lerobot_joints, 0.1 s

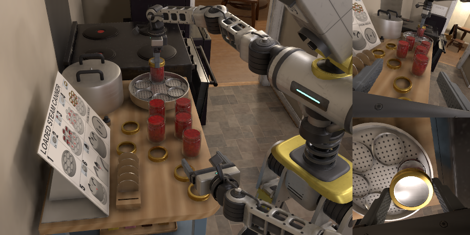R joints 82 104 -100 40 -74 80 -40, 95 -783 127, 2 0 -100, -44 -90 -1, 70. L joints 64 28 -89 100 -33 30 -87, 341 -126 177, -24 -96 -17, -97 25 -1, 94. Torso joints 482. Base. Camera 840 491 891, -45 -67 -59, -83 55 1
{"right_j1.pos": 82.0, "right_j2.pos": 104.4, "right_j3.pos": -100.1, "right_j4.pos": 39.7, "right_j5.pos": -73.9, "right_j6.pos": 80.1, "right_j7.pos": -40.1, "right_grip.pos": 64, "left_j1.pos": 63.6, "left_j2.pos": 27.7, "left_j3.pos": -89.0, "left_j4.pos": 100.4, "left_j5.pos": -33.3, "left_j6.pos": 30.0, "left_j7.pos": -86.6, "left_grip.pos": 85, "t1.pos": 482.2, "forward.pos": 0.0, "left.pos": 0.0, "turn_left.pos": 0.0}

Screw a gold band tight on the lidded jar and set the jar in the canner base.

{"right_j1.pos": 81.7, "right_j2.pos": 104.8, "right_j3.pos": -99.3, "right_j4.pos": 40.3, "right_j5.pos": -74.3, "right_j6.pos": 80.4, "right_j7.pos": -39.7, "right_grip.pos": 53, "left_j1.pos": 63.6, "left_j2.pos": 27.7, "left_j3.pos": -88.9, "left_j4.pos": 100.4, "left_j5.pos": -33.3, "left_j6.pos": 30.1, "left_j7.pos": -86.7, "left_grip.pos": 85, "t1.pos": 482.3, "forward.pos": 0.0, "left.pos": 0.0, "turn_left.pos": 0.0}
